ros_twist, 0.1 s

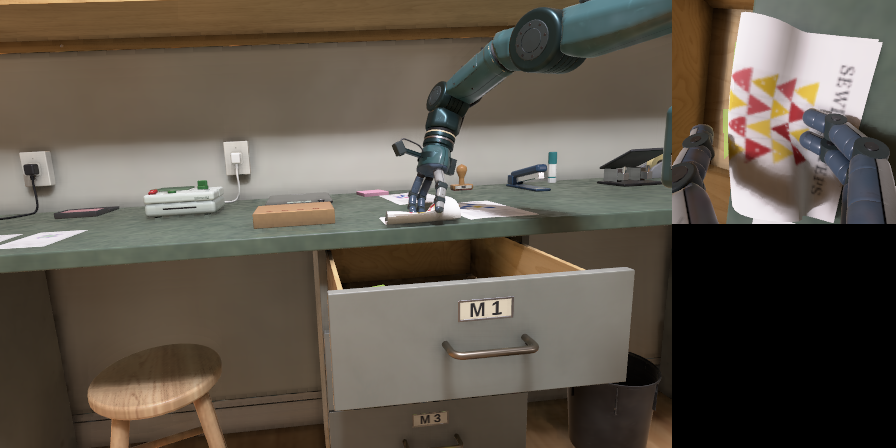R 550 302 207, -29 32 -90, 95 21 -23, 66, tips 0 -62 122, 10 20 123, -10 18 122. Camera -228 532 336, 98 -8 -18, -9 -99 -5

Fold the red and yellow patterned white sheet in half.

twist: {linear: {x: -0.009, y: -0.005, z: -0.001}, angular: {x: 0.06, y: 0.08, z: 0.00}}
gripper: {position: 0.073}
thumb: {thumb_x: 0.000, thumb_y: 0.000, thumb_z: 0.000}
index: {index_x: 0.000, index_y: 0.000, index_z: 0.000}
middle: {middle_x: 0.000, middle_y: 0.024, middle_z: 0.003}
